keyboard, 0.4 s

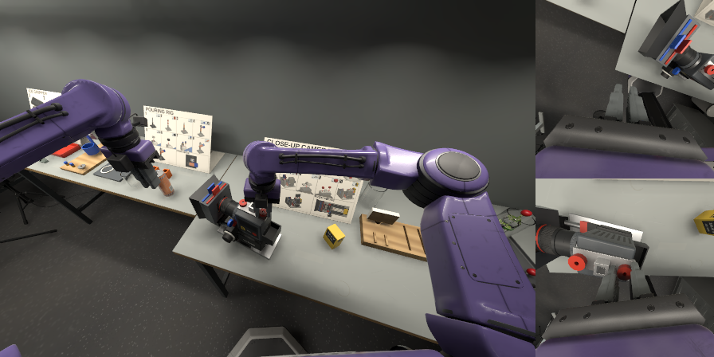R -14 465 319, 0 100 0, 100 0 -8, 25. L -318 351 335, 0 100 0, 99 0 -13, 12. Base. Camera 1536, 0 71 70, 100 0 0

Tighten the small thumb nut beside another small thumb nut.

R> e49 x25
